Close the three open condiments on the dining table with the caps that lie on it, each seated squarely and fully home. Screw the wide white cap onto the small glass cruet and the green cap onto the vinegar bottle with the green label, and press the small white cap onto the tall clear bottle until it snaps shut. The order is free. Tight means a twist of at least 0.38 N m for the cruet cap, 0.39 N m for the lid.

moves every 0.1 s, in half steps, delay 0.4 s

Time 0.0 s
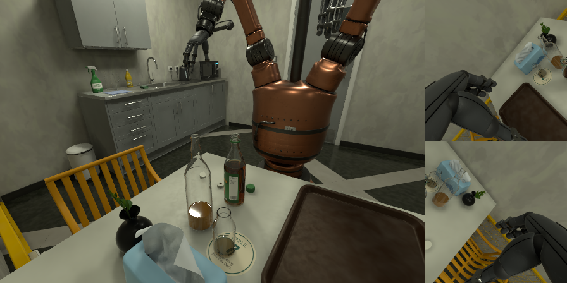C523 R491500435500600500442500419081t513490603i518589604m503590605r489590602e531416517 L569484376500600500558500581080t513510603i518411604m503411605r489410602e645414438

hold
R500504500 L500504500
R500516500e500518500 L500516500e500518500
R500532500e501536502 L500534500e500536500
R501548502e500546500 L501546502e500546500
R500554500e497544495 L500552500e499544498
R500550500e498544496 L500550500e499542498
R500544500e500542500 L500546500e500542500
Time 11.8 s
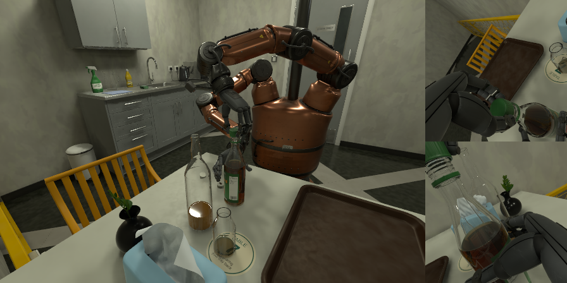C523 R517577376527526407404500472081t513490603i518589604m503590605r489590602e495549491 L517544374500600500430500571024t513481605i518445605m504443605r490451602e568486425

L500494500t500489498i499507498
L500492500
L502494499
L503498501
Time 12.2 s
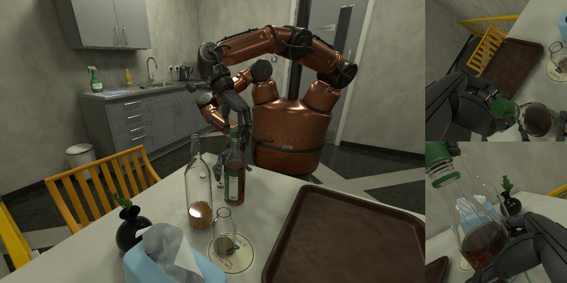C523 R517577376527526407404500472081t513490603i518589604m503590605r489590602e495549491 L517544375500600500430500571024t513481604i518445606m503442606r490451602e568486425

L503500501
hold
L500502500
L500504500
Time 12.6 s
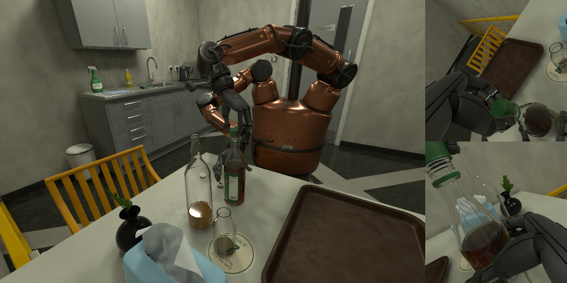C523 R517577376527526407404500472081t513490603i518589604m503590605r489590602e495549491 L517543374500600500430500571025t513481605i518445606m503443606r490451602e569485425

L500504500
hold
hold
hold
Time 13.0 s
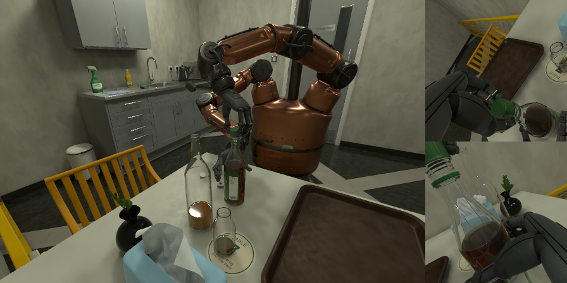C523 R517577376527526407404500472081t513490603i518589604m503590605r489590602e495549491 L517544374500600500430500571025t513481605i518445606m503443606r490451602e569485425

Rt500504501i500495501m500495500r500495500
R502500499
Ri500494501m500495500r500495500
Rt500506500i500495500m500495500r500495500
Rt500506500i500495500m500495500r500495500
Rt500505500i500496500m500495500r500495500
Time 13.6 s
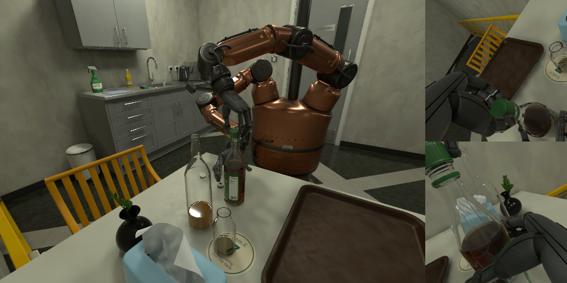C523 R517577376527526407404500472081t513492604i518586605m503587605r490587602e495549491 L517544374500600500430500571025t513481605i518445606m503443606r490451602e568486425

Rt500505500i500496500m500495500r500495500 L500500500
Rt500506500i500496500m500495500r500495500
Ri500496500m500495500r500495500 L500502500
Rt500501500i500501500m500499500r500495500 L500504500
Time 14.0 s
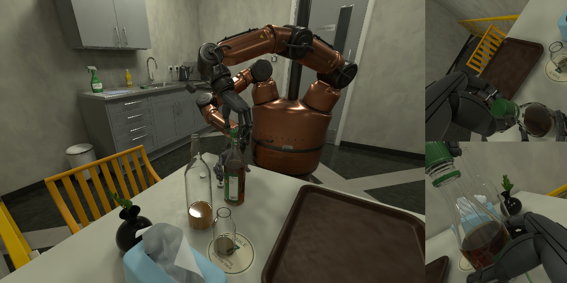C523 R517577376527526407404500472069t513499604i518579605m503581605r490581602e495549491 L517544374500600500430500571025t513481605i518445606m503443606r490451602e568486425

Rt500506500i500498500m500499500 L501506502
Rt500512500i500494500m500497500r500499500 L501506502
Rt500517500i500492500m500496500r500499500 L500506500
Rr500498500 L500506500500504500500
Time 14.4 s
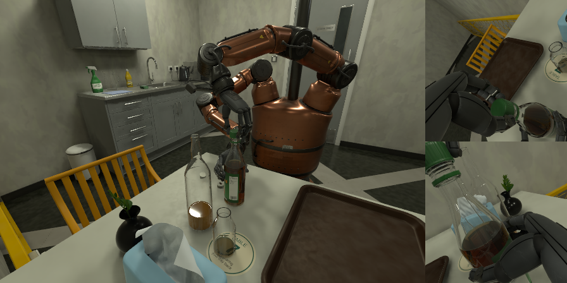C523 R517577376527526407404500472062t513502604i518576605m503577605r490575602e495549491 L517545374500600500430500571025t513481605i518445606m503443606r490451602e568486425

Rt500516499i500491500m500494499 L498504501500524500500
L499504503502548499500t502487497i499508498
L499502503502570499500t502485496
Rm500494500 L496504502500586500500t502484496i499509497m500506498e559424484
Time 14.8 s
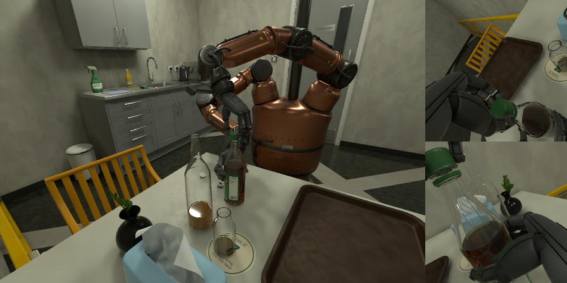C523 R517577376527526407404500472060t513504604i518575605m503577605r490575602e495549491 L517546374500600500430500571025t513481605i518445606m503443606r490451602e568486425

L497504504501596502500t500484496
L500502504501596502500
L501502506500596500500
L499504507500596500500
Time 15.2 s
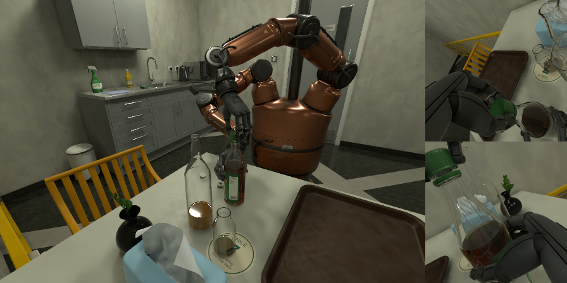C523 R517577375527526407404500472059t513504604i518575605m503576605r489575602e495549491 L516546374500600500462500593024t514481604i517445606m503443605r490451602e577472423

L500504504502594499500
L502504504502592499500
L502504504500588500500
L503504505500582500500t499485496
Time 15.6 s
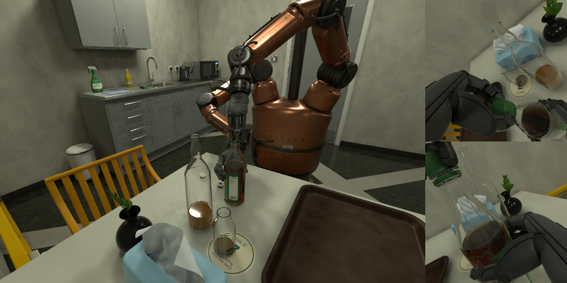C523 R517577376527526407404500472059t513504604i518575605m503576605r489575602e495549491 L516547375500600500532500595024t514481604i517445605m503444605r490451602e591462418

L502504504502576499500e565568418
L503504501503576501500
L504504500503578501500
L504504500502582499500
